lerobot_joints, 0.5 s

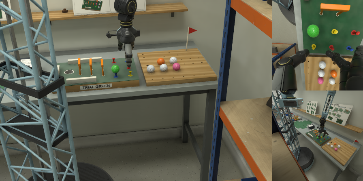R joints 16 70 -1 123 -5 -14 -50, 460 -124 102, 0 0 -100, 78 63 0, 54, tips 0 -40 176, 30 122 159, 0 38 178, -30 122 160. Torso joints 894. Base. Camera -860 -1033 832, 73 48 -50, 53 -85 -3
{"j1.pos": 16.0, "j2.pos": 70.4, "j3.pos": -1.2, "j4.pos": 123.2, "j5.pos": -5.2, "j6.pos": -13.5, "j7.pos": -50.4, "grip.pos": 35, "thumb_x.pos": 0.0, "thumb_y.pos": -39.6, "thumb_z.pos": 175.9, "index_x.pos": 30.3, "index_y.pos": 122.2, "index_z.pos": 159.2, "middle_x.pos": 0.0, "middle_y.pos": 37.6, "middle_z.pos": 178.1, "ring_x.pos": -30.3, "ring_y.pos": 121.5, "ring_z.pos": 159.9, "t1.pos": 893.7, "forward.pos": 0.0, "left.pos": 0.0, "turn_left.pos": 0.0}

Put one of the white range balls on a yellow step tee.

{"j1.pos": 21.2, "j2.pos": 72.4, "j3.pos": 0.1, "j4.pos": 107.9, "j5.pos": -8.9, "j6.pos": -0.3, "j7.pos": -51.3, "grip.pos": 36, "thumb_x.pos": 0.0, "thumb_y.pos": -40.7, "thumb_z.pos": 175.9, "index_x.pos": 30.3, "index_y.pos": 124.8, "index_z.pos": 156.8, "middle_x.pos": 0.0, "middle_y.pos": 38.0, "middle_z.pos": 178.0, "ring_x.pos": -30.3, "ring_y.pos": 125.5, "ring_z.pos": 155.9, "t1.pos": 893.7, "forward.pos": -0.1, "left.pos": 0.0, "turn_left.pos": 0.0}
